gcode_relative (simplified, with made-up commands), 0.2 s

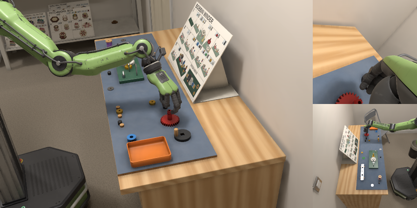R 569 -577 74, 0 0 -100, 30 -95 0, 38, tips 15 20 124, 23 73 126, 6 73 125, -10 40 66. Base. Camera 185 -1546 780, 27 79 -55, 93 -37 -6

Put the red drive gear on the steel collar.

G91 G1 X-0.1 Y-0.1 Z-15.4 A0.0 B0.0 C0.9 S29.7
M100 (thumb) 0.5 2.9 -0.5
M100 (index) 0.0 -1.7 -0.5
M100 (middle) 0.0 -1.6 -0.5
M100 (ring) 0.0 0.0 -1.1
